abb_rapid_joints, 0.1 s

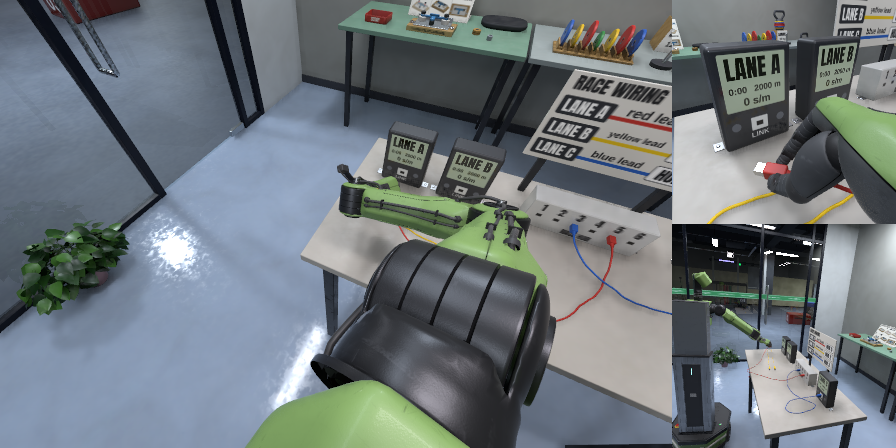R joints -17 57 99 -92 150, 341 -622 78, 39 -46 -80, -60 -78 16, 3, tips 17 34 124, 16 59 126, 6 45 63, -10 43 55. Torso joints 729. Base. Head -54 52. Camera 95 -62 677, 36 -50 -78, -81 -58 0
MoveAbsJ [-17.3,57.3,98.6,-92.2,150.0], vmax, fine, tool0;
g_MoveTo 3.0;
Set_thumb [17.2,33.8,124.2];
Set_index [16.3,58.6,125.6];
Set_middle [6.4,44.9,62.6];
Set_ring [-10.2,43.1,55.5];
Set_torso [728.8];
Set_base [0.0,0.0,0.0];
Set_head [-54.3,51.6];

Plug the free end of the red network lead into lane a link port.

MoveAbsJ [-17.6,57.6,98.8,-92.1,150.4], vmax, fine, tool0;
g_MoveTo 0.0;
Set_thumb [18.2,45.3,121.1];
Set_index [18.1,45.8,121.3];
Set_middle [6.3,44.7,63.2];
Set_ring [-10.1,43.2,55.4];
Set_base [30.3,0.0,-0.2];
